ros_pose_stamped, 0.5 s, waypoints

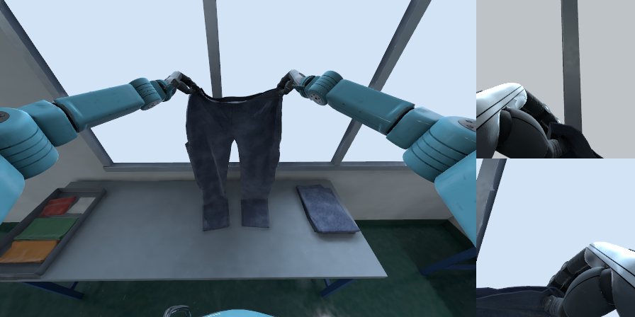R 752 -163 811, 58 45 -68, 81 -19 56, 0, tips 15 43 122, 21 57 125, 4 56 124. L 752 168 816, 56 -61 -56, -81 -30 -50, 0, tips 15 -42 122, 20 -55 125, 4 -55 125. Base. Head 0 40. Camera 96 0 1014, 77 0 -64, 0 -100 0
right_pose: {position: {x: 0.7520, y: -0.1630, z: 0.8111}, orientation: {x: 0.664, y: 0.633, z: 0.396, w: 0.042}}
right_gripper: {position: 0.0000}
right_thumb: {thumb_x: 0.0151, thumb_y: 0.0428, thumb_z: 0.1218}
right_index: {index_x: 0.0205, index_y: 0.0573, index_z: 0.1251}
right_middle: {middle_x: 0.0042, middle_y: 0.0557, middle_z: 0.1240}
left_pose: {position: {x: 0.7520, y: 0.1682, z: 0.8158}, orientation: {x: 0.655, y: -0.591, z: 0.469, w: 0.043}}
left_gripper: {position: 0.0000}
left_thumb: {thumb_x: 0.0149, thumb_y: -0.0420, thumb_z: 0.1224}
left_index: {index_x: 0.0199, index_y: -0.0555, index_z: 0.1248}
left_middle: {middle_x: 0.0037, middle_y: -0.0548, middle_z: 0.1246}
base: {forward: 0.0000, left: 0.0000, turn_left: 0.000}
head: {pan: 0.000, tilt: 0.699}

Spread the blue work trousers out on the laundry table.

right_pose: {position: {x: 0.7430, y: -0.1639, z: 0.8291}, orientation: {x: 0.661, y: 0.636, z: 0.397, w: 0.041}}
right_thumb: {thumb_x: 0.0181, thumb_y: 0.0636, thumb_z: 0.1120}
right_index: {index_x: 0.0196, index_y: 0.0399, index_z: 0.1176}
right_middle: {middle_x: 0.0047, middle_y: 0.0491, middle_z: 0.1208}
left_pose: {position: {x: 0.7419, y: 0.1691, z: 0.8328}, orientation: {x: 0.652, y: -0.594, z: 0.469, w: 0.045}}
left_thumb: {thumb_x: 0.0181, thumb_y: -0.0649, thumb_z: 0.1114}
left_index: {index_x: 0.0197, index_y: -0.0382, index_z: 0.1169}
left_middle: {middle_x: 0.0047, middle_y: -0.0475, middle_z: 0.1212}
base: {forward: -0.0001, left: 0.0000, turn_left: 0.000}
